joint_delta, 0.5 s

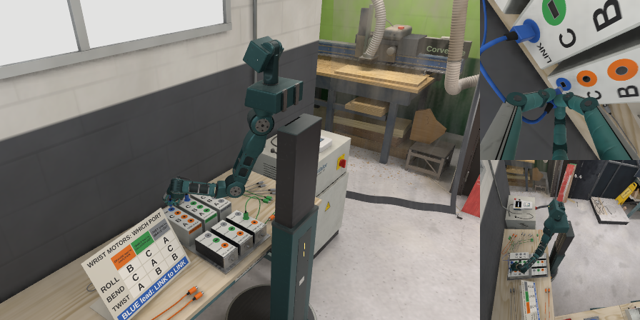R joints -46 15 89 -58 -96 -74, 485 210 157, 46 -1 -89, -42 88 -23, 7, tips 0 -17 151, -2 -1 147, -14 8 152. Torso joints 826. Base. Camera -778 1187 1252, 56 -68 -48, -78 -63 -2

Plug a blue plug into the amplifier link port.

R502505482507506504493t500514493i491495493m518489489 B500500500
